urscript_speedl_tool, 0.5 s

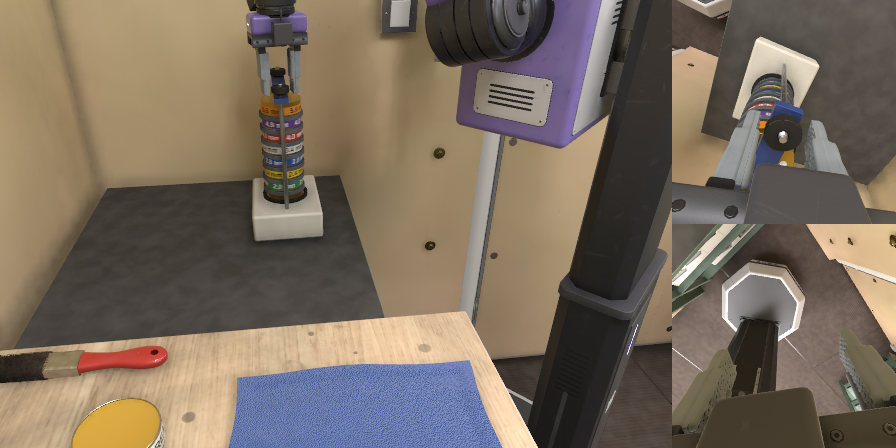R 217 213 1066, 0 100 0, 37 0 93, 94. L -102 250 945, 0 100 0, -95 0 -33, 42. Base. Camera 1339, 0 49 87, 100 1 0

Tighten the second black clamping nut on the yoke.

speedl(in_tool([0.000, 0.000, 0.000, 0.00, 0.00, 0.00]), a=5) # right
rq_move(0) # right
speedl(in_tool([0.000, 0.001, 0.000, 0.00, 0.00, -0.01]), a=5) # left
rq_move(191) # left
set_base([0.000, 0.000, 0.000])
